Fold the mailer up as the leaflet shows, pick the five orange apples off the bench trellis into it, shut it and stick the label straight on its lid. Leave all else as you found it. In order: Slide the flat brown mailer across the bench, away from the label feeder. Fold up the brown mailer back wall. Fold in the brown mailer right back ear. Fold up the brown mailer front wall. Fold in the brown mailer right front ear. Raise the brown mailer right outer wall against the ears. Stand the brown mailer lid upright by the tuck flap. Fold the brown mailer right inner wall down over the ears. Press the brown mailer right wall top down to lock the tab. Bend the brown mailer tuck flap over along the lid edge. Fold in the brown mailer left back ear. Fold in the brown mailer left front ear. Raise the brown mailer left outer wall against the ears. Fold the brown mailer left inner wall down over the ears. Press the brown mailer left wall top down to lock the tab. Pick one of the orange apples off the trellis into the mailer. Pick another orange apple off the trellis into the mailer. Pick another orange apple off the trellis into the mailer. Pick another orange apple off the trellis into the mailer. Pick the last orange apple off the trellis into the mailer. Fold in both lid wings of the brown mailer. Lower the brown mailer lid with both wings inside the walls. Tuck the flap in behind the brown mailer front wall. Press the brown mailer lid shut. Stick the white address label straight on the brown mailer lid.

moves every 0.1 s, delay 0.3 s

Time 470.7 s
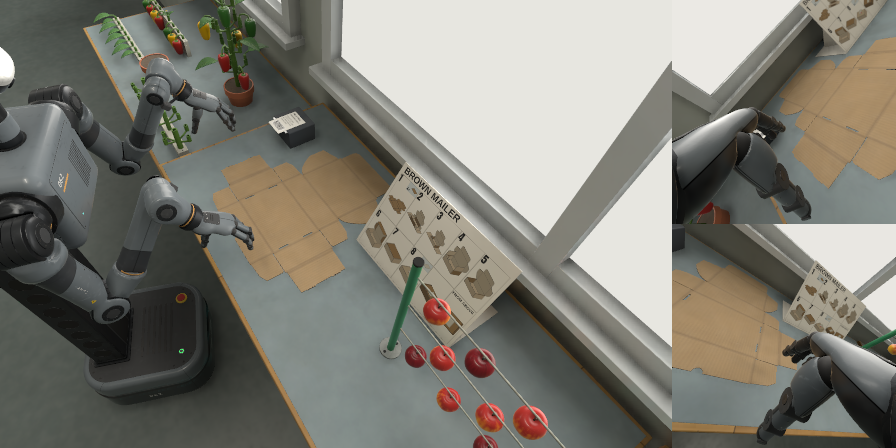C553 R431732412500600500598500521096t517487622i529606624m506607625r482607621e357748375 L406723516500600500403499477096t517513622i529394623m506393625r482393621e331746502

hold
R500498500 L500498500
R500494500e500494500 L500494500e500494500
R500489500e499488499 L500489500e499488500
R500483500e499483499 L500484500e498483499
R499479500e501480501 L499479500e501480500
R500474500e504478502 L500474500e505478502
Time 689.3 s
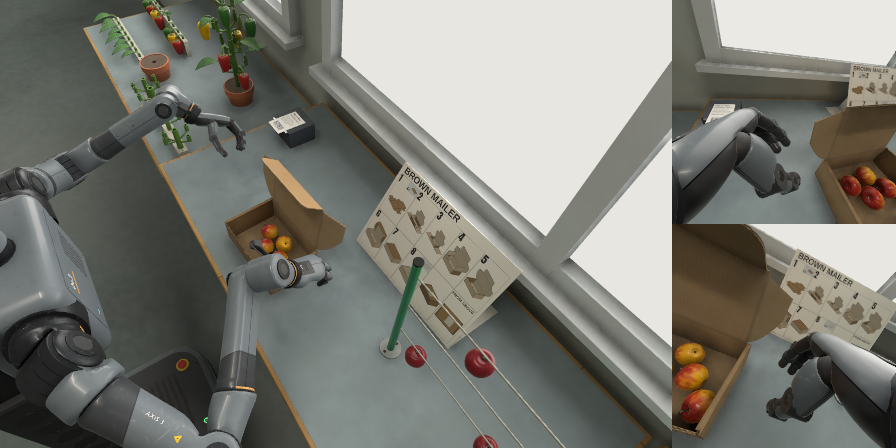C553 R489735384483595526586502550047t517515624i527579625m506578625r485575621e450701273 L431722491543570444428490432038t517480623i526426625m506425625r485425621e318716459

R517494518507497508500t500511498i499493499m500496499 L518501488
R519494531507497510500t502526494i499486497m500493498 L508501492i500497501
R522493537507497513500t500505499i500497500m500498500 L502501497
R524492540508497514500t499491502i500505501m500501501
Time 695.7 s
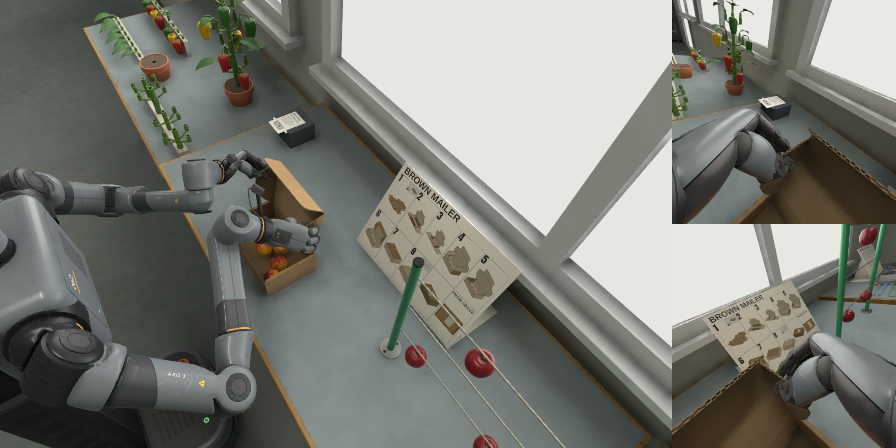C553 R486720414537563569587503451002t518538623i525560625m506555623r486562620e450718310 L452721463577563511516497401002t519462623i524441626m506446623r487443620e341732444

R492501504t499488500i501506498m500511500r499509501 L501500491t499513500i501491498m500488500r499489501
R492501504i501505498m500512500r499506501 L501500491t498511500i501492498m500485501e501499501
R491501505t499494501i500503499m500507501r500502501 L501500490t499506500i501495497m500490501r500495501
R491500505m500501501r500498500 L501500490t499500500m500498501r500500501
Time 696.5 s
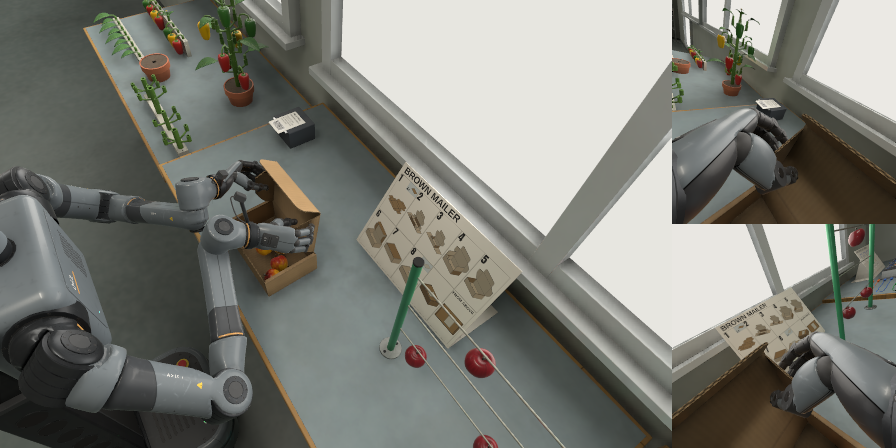C553 R480720416541556572587500451028t517526624i526573625m506568625r485570621e449720310 L452721457582556513516500401029t517474623i526426624m506431625r486432621e338734442

Ri499491499 Li499510500m500502500
Ri499491499 Li499510499m500501500
Ri499491499 Li499510499
Ri499491498 Li499510498m500499500
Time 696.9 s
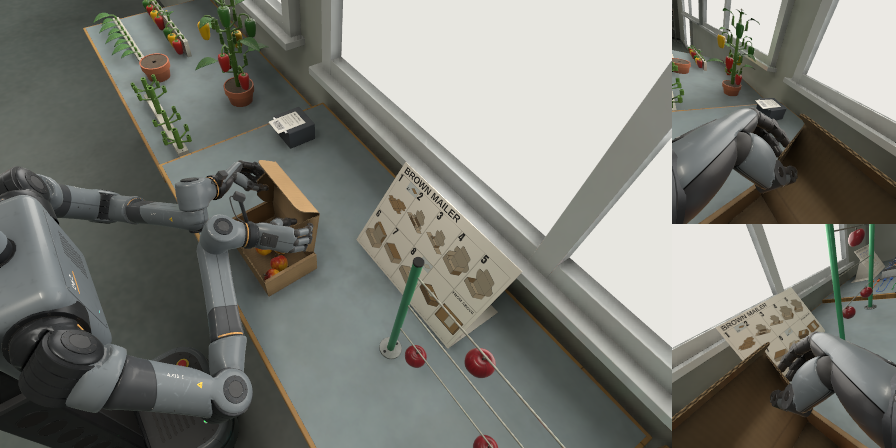C553 R480721416541556572587500451026t517526624i526571625m506567625r486567621e448720310 L452721457582556513516500401026t517473623i526428625m506433625r486432621e338734442

Ri499492498m500499500r500499500 Li499507499m500501500r500501500
Rt500505500i500497499m500495500r500495500 Lt500496500i500502499m500505500r501506500
Ri500499500 Li500500499m500505500
Rm500495500r500495500 Lt500496500i500499500m500505500r501506500
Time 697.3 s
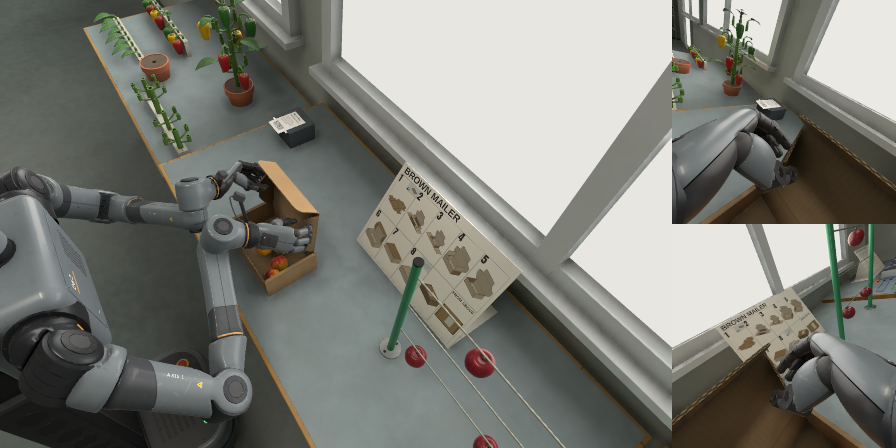C553 R480721416541556572587500451025t517527624i525569625m506567625r486567621e448720310 L452721457582556513516500401025t517473623i525431625m506433625r486432621e338734442

Rt500504500m500495500r500495500 Lt500496500m500505500r501506500
Rt500504500m500499500r500495500 Lt500496500i500499500m500501500r501506500
Rt500504500r500495500 Lt500496500r501506499
Rt500504500r500495500 Lt500496500r501506499
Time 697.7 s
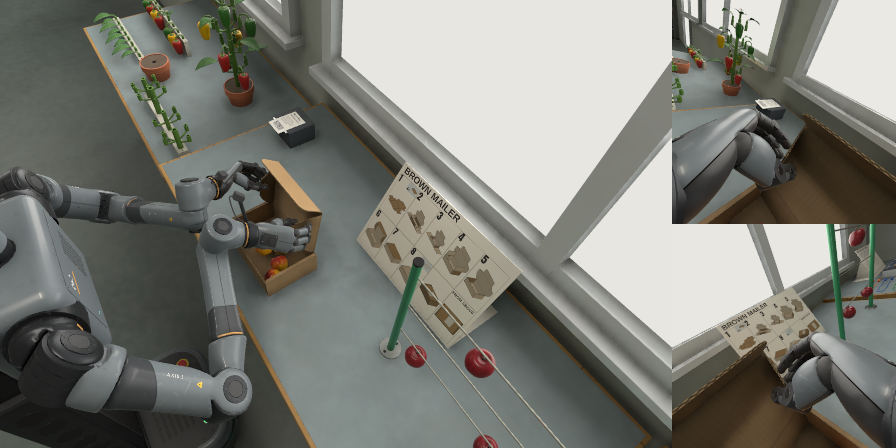C553 R480721416540556573587500451018t517532624i526569625m506563625r486561621e448720310 L452721457582556513516500401019t517469624i526430625m506437625r486440621e338734442

Rt500504500r500495500 Lt500496500r500505500
Rt500504500r500495500 Lt500496500
R500501501500500500500t500501499i500497499m500498499r500503500 Lt500496500m500501499
Rt500505498i499494499m500496499 Lt500494498i500503499m500504498r499491500
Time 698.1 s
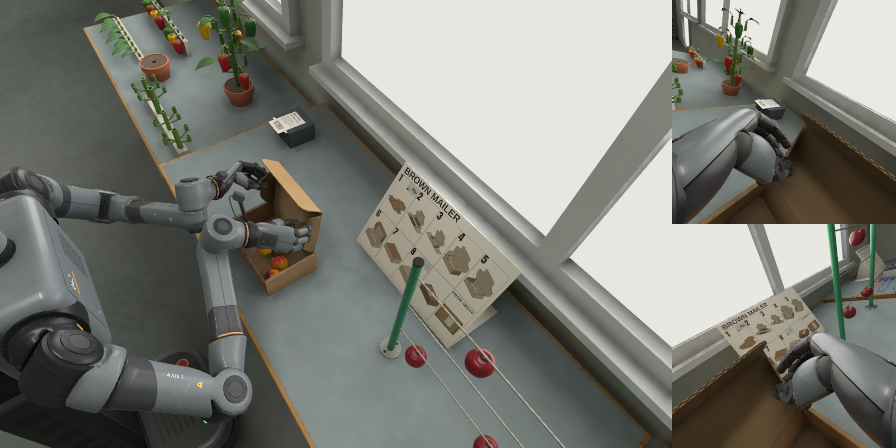C553 R480721417540556573587500451013t517536624i526569625m506563625r487555621e448720310 L452721456582556513516500401015t517464624i526429625m506436625r487447621e338734442

Rt500505498i499493498m500495498
R497500500 L499500499i500504500
R493500498t500506498i499493498 L495501497t501495498i500504500
R490501497500499500500t500506498m500495498 L492501494500500500500t501495498m500505498
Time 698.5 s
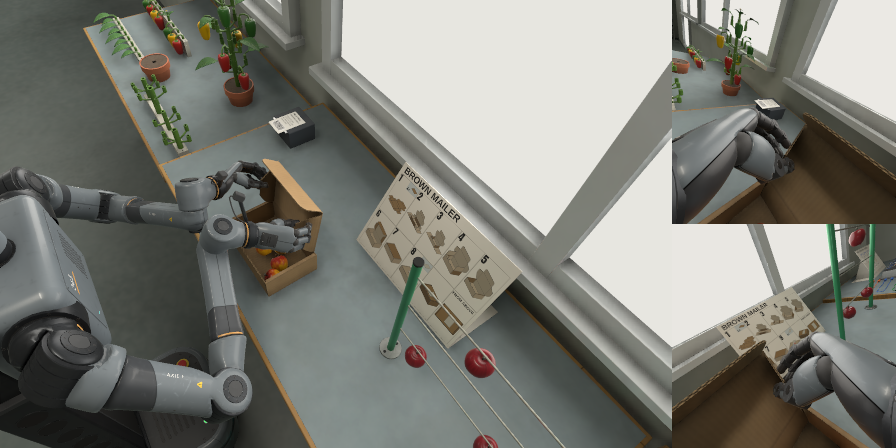C553 R480721416541556572587500451011t517538623i525569625m506563625r486558621e448720310 L452721457582556513516500401012t517461623i526430624m506436625r486442621e338734442

R488502495t501508498i499492499 L491502492t501494498i500505499
R487503494t501508497 L490503491t501494498m500506499
R487504494t501509497i499491498 L490504490t501493497i500506498m500506498
R487505494500499500500i499490497m500494498e498502493 L489505490500501499500t501492497i499507498
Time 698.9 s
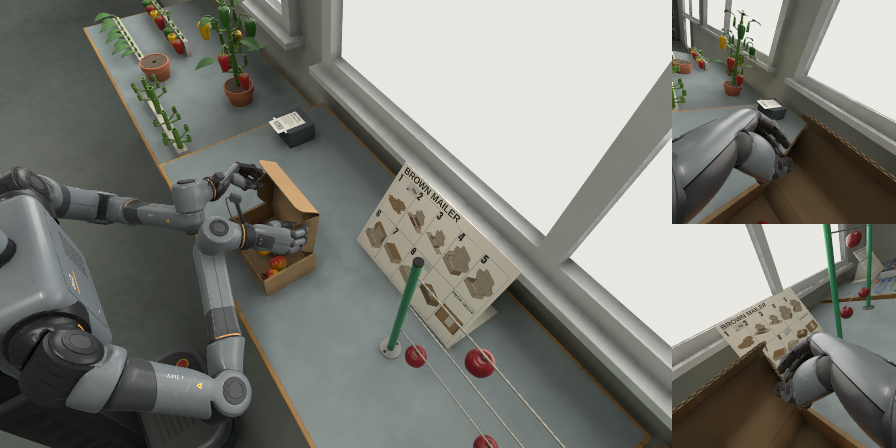C553 R477721415541556572587500451009t517540623i525568625m506562625r486558621e447721309 L449721455582556514517500401010t517459622i526430625m506436625r486439621e336735441

R487506494501499499500t501509497i499489497e495505492 L489506490501501498500t501492497m500507498
R487508494502499498500t502509497m500494498e489511491 L490507490501501497500t501491497i499508499
R487509494503498496500t502510496i499489497m500494498e487513490 L490508490502501496500t501491496i499509498m500507497
R488510495503498496500t502510496i499488497m500493498e488512489 L491509491503502496500t501490496
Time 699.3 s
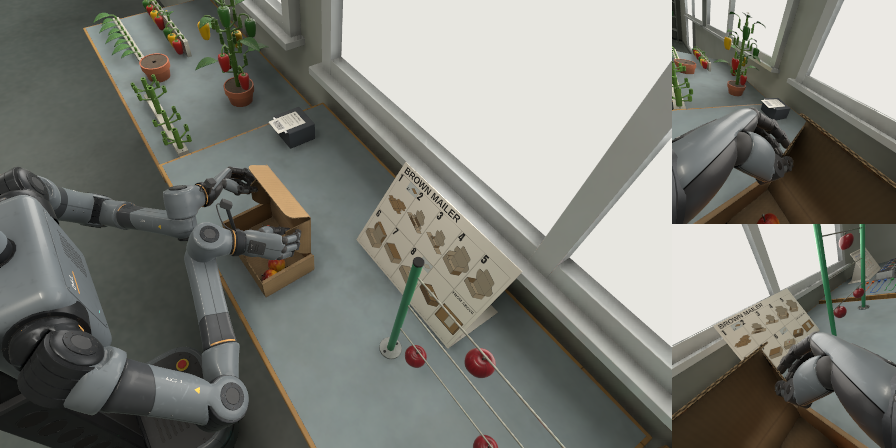C553 R472723411542555572587499450007t517542622i525568625m506562625r486558621e446723306 L444723452583554515517501401009t517458622i526430624m506436625r486439621e331736439

R489510495503499496500t501511496e487511489 L492510491503502496500t501489496i499510498m500508497
R490511496503498496500e487509489 L492511491502502495500t501489495i499511498
R490511497503497496500t501512495i499487496m500493497e488508488 L493511491502502495500t502488495m500508497
R491512497503498496500t502514494i499486496e490507489 L493512492502502496500t502488494i499512497
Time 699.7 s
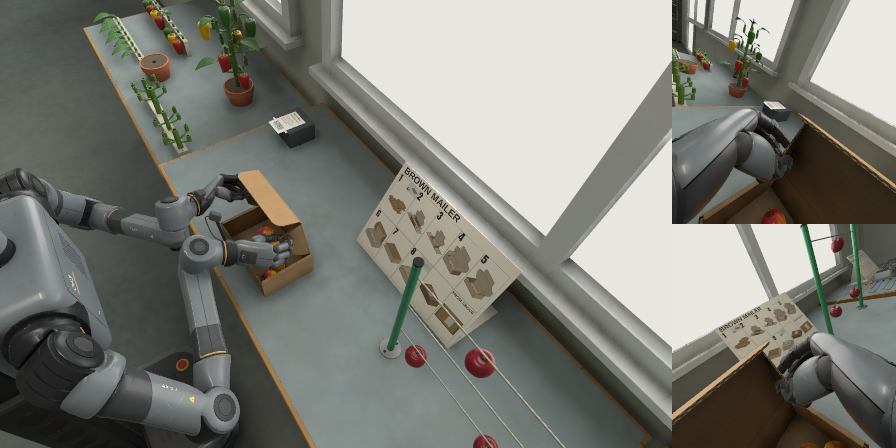C553 R468726408546548575587495450005t517543622i525567625m506561625r486558621e440728302 L440726449586548518517505402007t517456621i526430624m506436625r486439621e323736438

R491512497503498496500 L494512492503503496500
R491513498503497496500t502515494i499485496m500492497 L494512493503504496500t501486494i499513497m500509497
R492513498503496497500e492503488 L495512493502504497500
R493513498502496497500t502516492i499484495m500491496e490505487 L495513493502504497500t501485493i499514496m500510496
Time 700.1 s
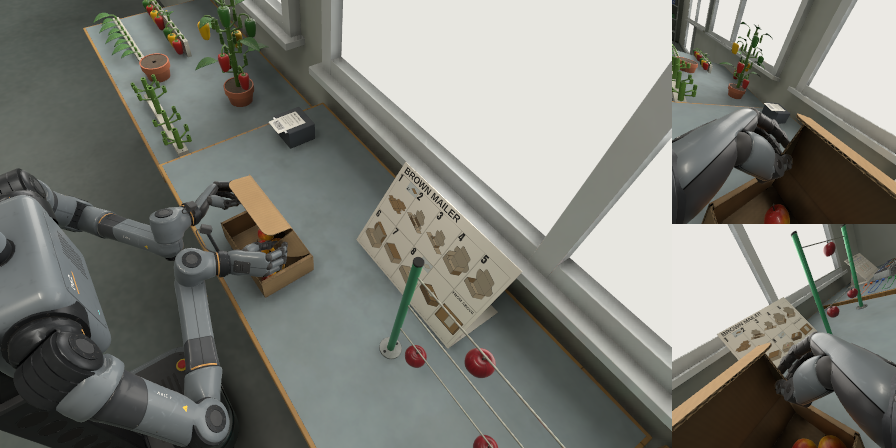C553 R464729405549541577586491450004t517543622i525567624m506561625r486558621e436731297 L436730446589541519517509402006t518455621i526430624m506436625r486439621e316736437

R494513498501495497500t502517492i499483495e490504488 L496513493502504497500
R494513499501495497500e491503488 L496513494502504497500t502484492i499516496m500511496
R495513500501495497500t502518491i499482494e492503489 L496513494502505498500
R495514500501495497500e492502490 L496514494502505499500t502482491i499517496m500512495
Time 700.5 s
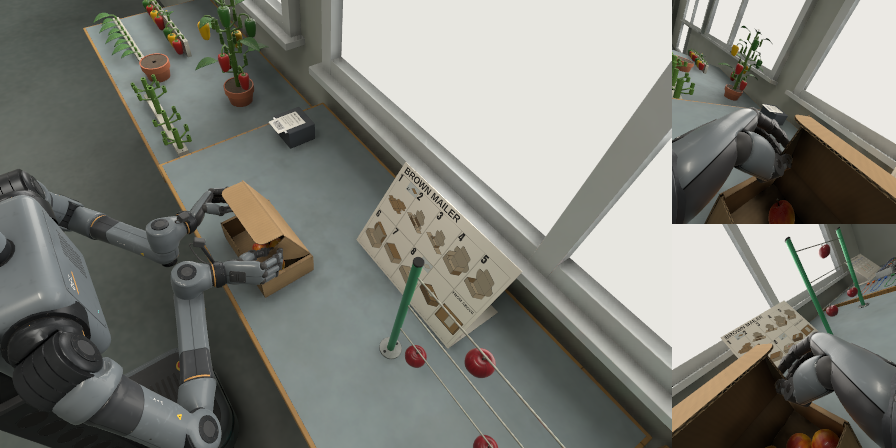C553 R462733403549534580587487452004t518544621i525567624m506561625r486558621e432732292 L433734445592534519516513402006t518455621i526429624m506436625r486439621e310735436

R495514500501495498500t502520490i498481494m500490495e492502490 L497514494502505499500
R495514500500495498500e494500491 L498514495502506499500t502481490i499518495
R495514500500495498500t502521489i498480493m500489495 L497514495501506499500
R496511501500495499500t503522489 L499511495501505500500t503479489i498519495m500513495
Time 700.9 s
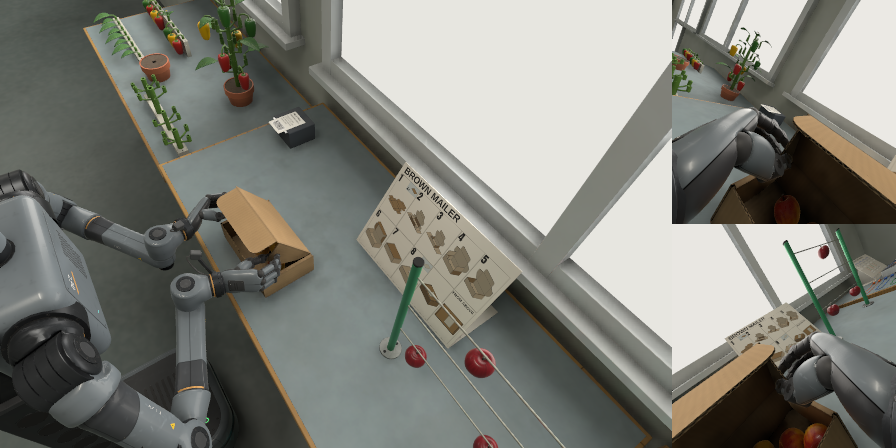C553 R460738401548529583588484455003t517544621i525567624m506561625r486558621e428734287 L431738443594529518513517402005t518454621i526429624m506436625r486439621e306733437

R497507503t503523488i498479493 L501507495
Lt503478487i498520494m500513494
Rt504525487m500488495 L502503496499503501500
Rt504526486i498478492 Lt503477486i498522493m500514493
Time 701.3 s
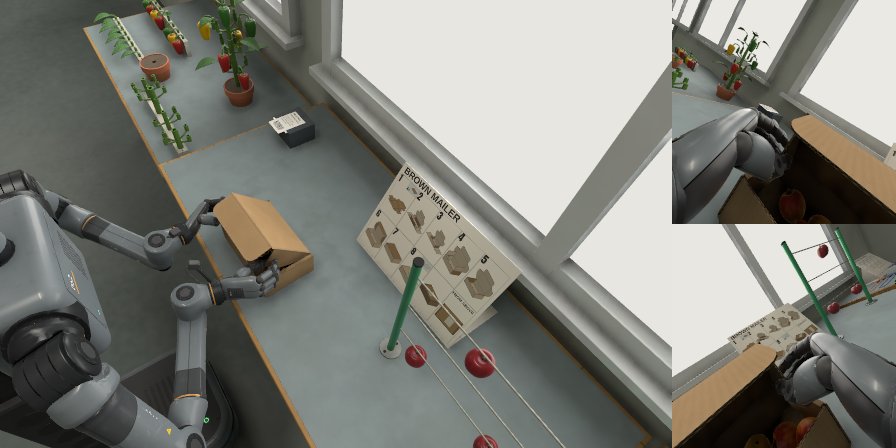C553 R459741400547526584588482456003t517544621i525567624m506561624r486558621e427733285 L429742443595527516511519402005t518454621i526429624m506436625r486439621e304731437

hold
Rt504524487i498479493 L503502496t503476486i498523493m500515494
Rt501511495i499490498m500495498 Lt504475485m500516493
Rt500499500i500501500m500501500
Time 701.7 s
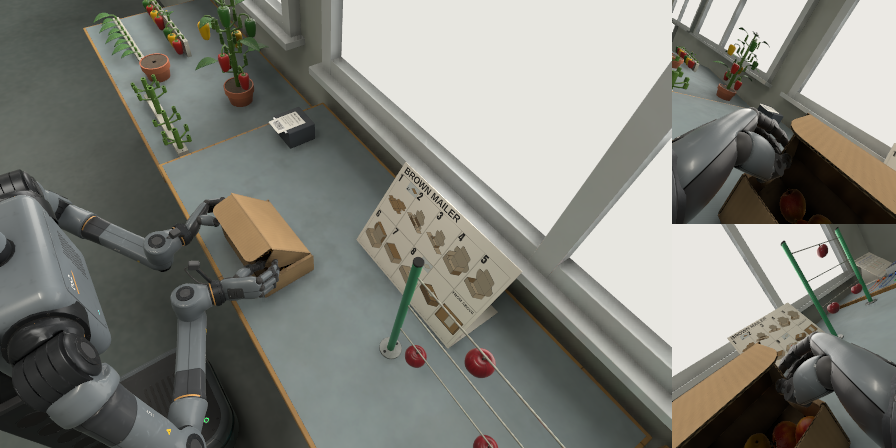C553 R459741400547526584588482456003t517544621i525567624m506561625r486558621e427733285 L429742443595526516511519402005t518454620i526429624m506436625r486439621e304731437

Rt500499500r500501500
Rt500498500i500501500m500502500r500502500
Rt499498500i500499500m500502500r500503500
R500501502499498500500t499497500i500499500m500504500r500505500
Rt499483501i501505499m500509500r499512500
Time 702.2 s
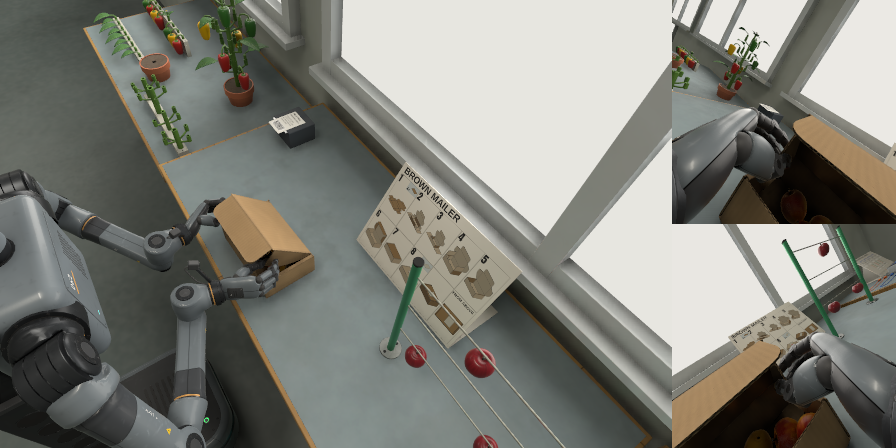C553 R458742400546527585589482457009t518542622i526572625m506562625r486559621e427733285 L429742443595527516511519402003t517453620i526431624m506436625r486439621e304732437

Rt499473501i501512499m500514500r499512500
Rt500474501i501515499m500513500r499515500
R501500500t500487500i501514499
Ri501509499
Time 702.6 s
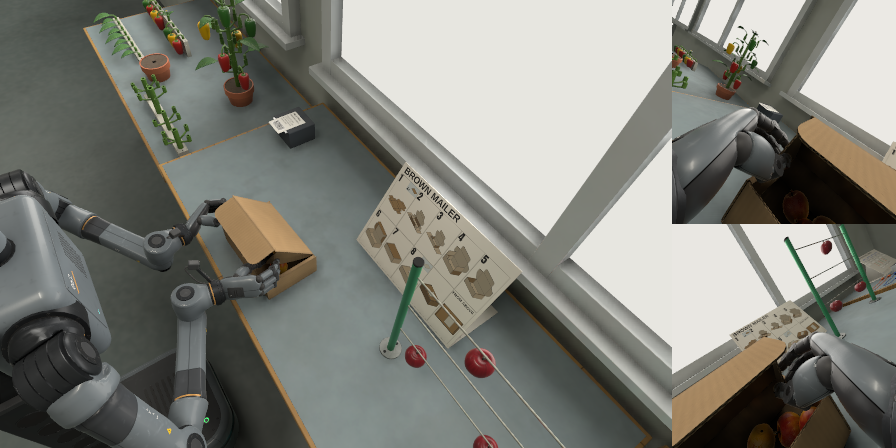C553 R458742401545528585589482459024t517532623i526577625m506568625r486567621e427733285 L429742442595527515510519402002t517453620i525433624m506436625r486439621e304731437

Rt500501500i500504500
R498500498i500497501
R494499496i499492501
R489499493i499491501m500499500
